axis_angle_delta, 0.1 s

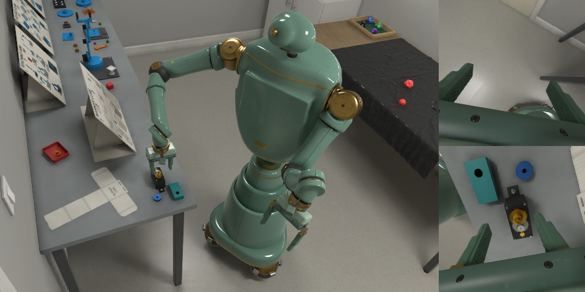R 435 -289 111, 1 0 -100, 86 -50 0, 64. L 504 272 263, 46 -12 -88, -25 -97 0, 110. Base. Camera 1190 431 1280, -61 -37 -70, -58 81 9

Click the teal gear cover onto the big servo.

right position: -0.4 3.5 -1.3; rotation: 0.16 0.92 0.36 0.2
left position: 0.0 0.0 0.0
base: 0.0 0.0 0.0
